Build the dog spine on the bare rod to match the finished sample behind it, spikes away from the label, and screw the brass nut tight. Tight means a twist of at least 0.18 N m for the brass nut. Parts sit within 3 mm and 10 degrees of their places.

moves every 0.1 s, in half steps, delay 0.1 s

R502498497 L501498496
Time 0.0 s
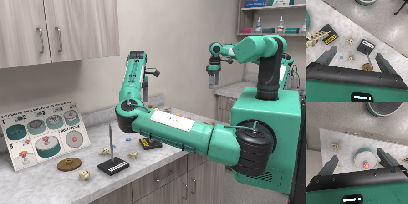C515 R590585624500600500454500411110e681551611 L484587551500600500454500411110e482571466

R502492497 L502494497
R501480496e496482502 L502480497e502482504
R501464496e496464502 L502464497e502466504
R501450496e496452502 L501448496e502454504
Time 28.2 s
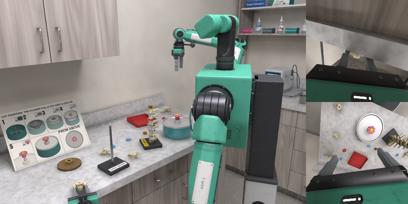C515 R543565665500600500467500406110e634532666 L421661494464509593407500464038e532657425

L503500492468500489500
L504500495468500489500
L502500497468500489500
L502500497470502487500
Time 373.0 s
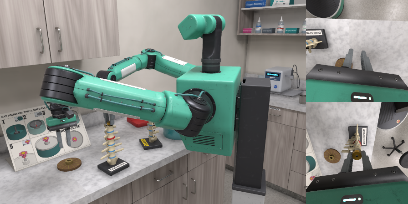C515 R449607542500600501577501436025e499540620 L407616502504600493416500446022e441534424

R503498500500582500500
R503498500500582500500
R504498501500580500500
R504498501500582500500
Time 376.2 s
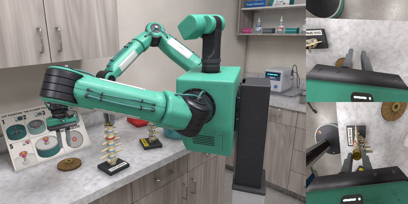C515 R448608543501600500419501558025e506507601 L407616502505600492416500446022e441534424

hold
hold
hold
hold
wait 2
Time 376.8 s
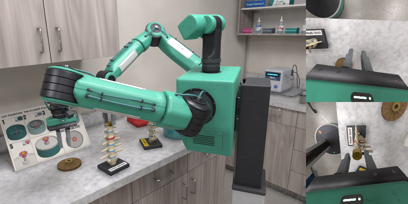C515 R448608543501600500419501558039e506507600 L407616502505600492416500446022e441534424

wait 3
R503498502500494500500
R503498502500472500500
R502498501500448500500
R502498501500438500500
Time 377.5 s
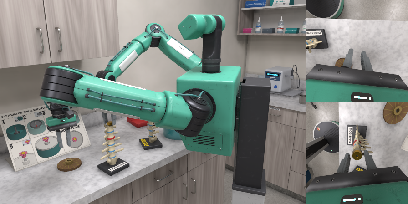C515 R448608543501600501409501542039e505509603 L407616502504600493416500446022e441534424

R503500502500436500500
R504500501500436500500
R504498501497436500500
R504498501498438499500
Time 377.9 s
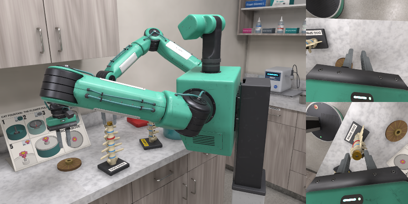C515 R448608543501600501400501496039e504515608 L407616502505600493416500446022e441534424

R503498502500438500500
R502498501500438500500
R503500500500436500500
R503498500500436500500
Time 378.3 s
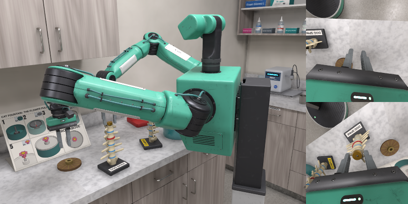C515 R448608543501600501412501452039e502521612 L407616502504600493416500446022e441534424

R504498501500436500500
R503498502500438500500
R504500501500438500500
R502498501500436500500
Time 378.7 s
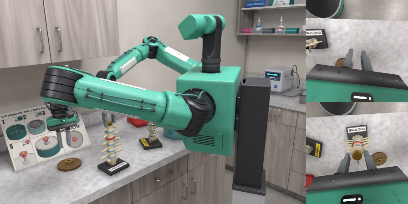C515 R448608543500600501443501418039e501526614 L407616502504600493416500446022e441534424

R502498501498436499500
R503498502498438499500
R504500501500438500500
R504500501500436500500
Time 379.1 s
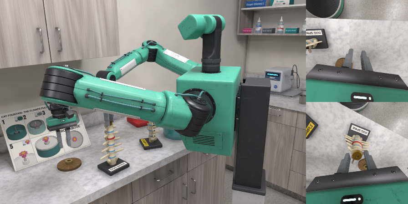C515 R448608543501600501486501401039e500531617 L407616502505600492416500446022e441534424

R503498500500436500500
R502498501500436500500
R503498500500438500500
R504500501500438500500
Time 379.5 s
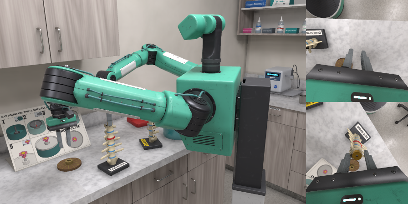C515 R448608542500600501532501405039e500535618 L407616502504600493416500446022e441534424

R504498501499436502500
R503498502500436500500
R503498502500436500500
R502498501500444500500
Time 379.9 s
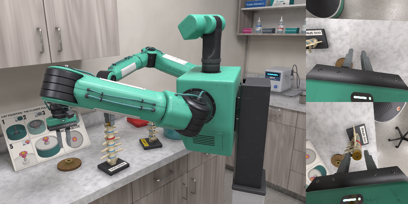C515 R449608543500600501571501430039e499539620 L407616502504600492416500446022e441534424

R503498500500466500500
R504498501500488500500
hold
hold
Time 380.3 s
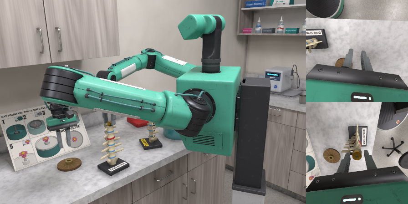C515 R449608543500600501581500442039e499541620 L407616502505600492416500446022e441534424

R503498500
hold
hold
R502500501500500500495
hold
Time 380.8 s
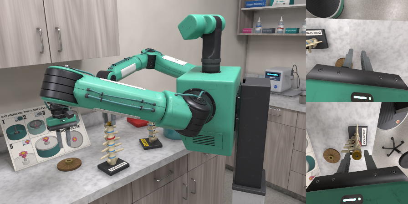C515 R449608542500600501581500442036e499541620 L407616502505600492416500446022e441534424

R504498501500500500495
R504498501500500500495
R503498502500500500495
R503498502500500500495
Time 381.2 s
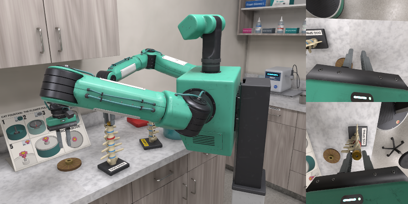C515 R449608542500600501581500442026e499541620 L407616502505600492416500446022e441534424

R504498501500500500495
hold
R503498500499500502495
R503498500499500502504
hold
R504498501500500500500
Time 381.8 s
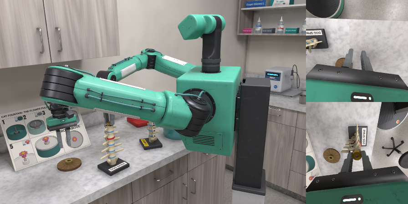C515 R449608542500600500581500442025e499541620 L407616502505600492416500446022e441534424

hold
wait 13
R502498501500508500500
R502498501500536500500
R502498501500566500500
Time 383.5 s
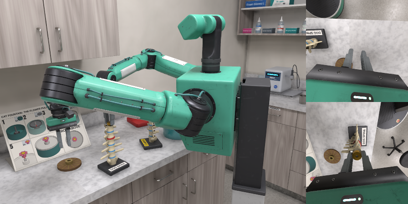C515 R449608542500600500575500433025e499540620 L407616502504600492416500446022e441534424

R502498501500580500500
R503498502502582501500
R503498502502582501500
R503498502500582500500
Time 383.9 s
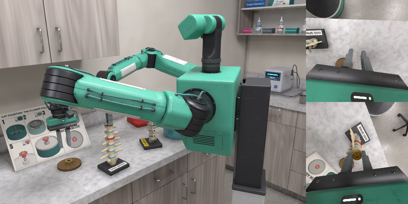C515 R448608542500600501525501403025e499539620 L407616502505600492416500446022e441534424

R503498500500582500500
R503498500502582501500
R504498501502582501500
R503498502502582501500
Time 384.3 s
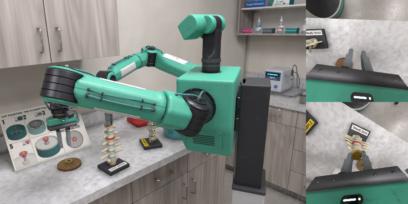C515 R448608543500600501473501404025e499537619 L407616502504600492416500446022e441534424

R503498502500582500500
R503498502500582500500
R503498502502582501500
R504498501502582501500
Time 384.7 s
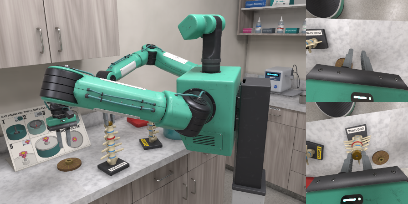C515 R448608543501600501419501441025e500534618 L407616502504600493416500446022e441534424

R504498501500582500500
R504498501500582500500
R504498501500582500500
R504498501502576501500
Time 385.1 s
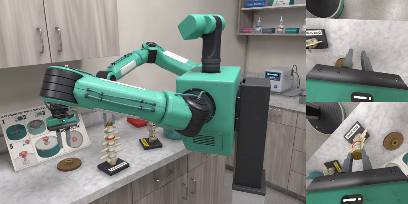C515 R448608543501600500400501497025e500531617 L407616502505600492416500446022e441534424

R504498501502554501500
R503498502500534500500
R503498502500524500500
R503498502500522500500
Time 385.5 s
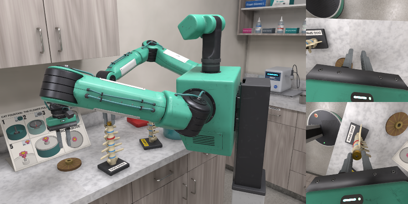C515 R448608543501600501404501528025e501529616 L407616502505600492416500446022e441534424

R503498500500522500500
R504498498500522500500
R503498500500522500500
R504498501500522500500
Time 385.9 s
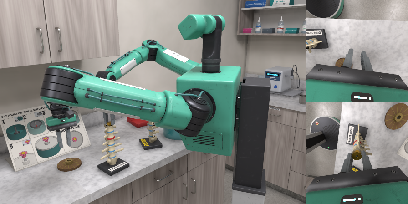C515 R448608543501600500410501543025e501528616 L407616502505600492416500446022e441534424

R504498501500522500500
R504498501502524501500
R503498500502520501500
R503496500502512501500
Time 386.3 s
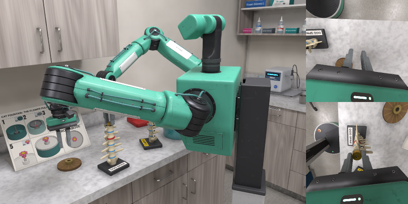C515 R448608543501600500418501557025e506509602 L407616502504600493416500446022e441534424

hold
hold
hold
R504498501500500500514
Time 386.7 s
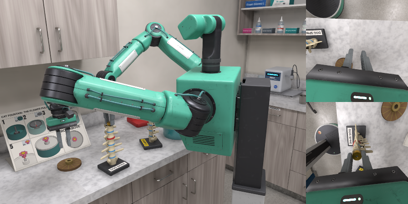C515 R448608543501600500419501559025e506507600 L407616502505600492416500446022e441534424

hold
hold
hold
hold
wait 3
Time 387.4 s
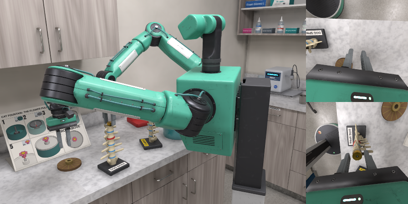C515 R448608543501600500419501559039e506507600 L407616502505600492416500446022e441534424

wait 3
R502498501500492500500
R502498501500470500500
R503498502500448500500
R503498502499438502500
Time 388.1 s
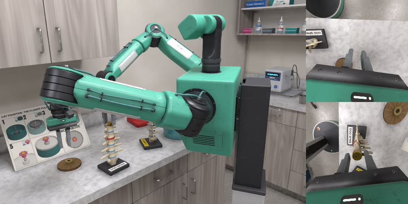C515 R448608543501600501409501541039e505509602 L407616502505600493416500446022e441534424

R503500502500436500500
R503500500500436500500
R503498500500436500500
R504498501500436500500
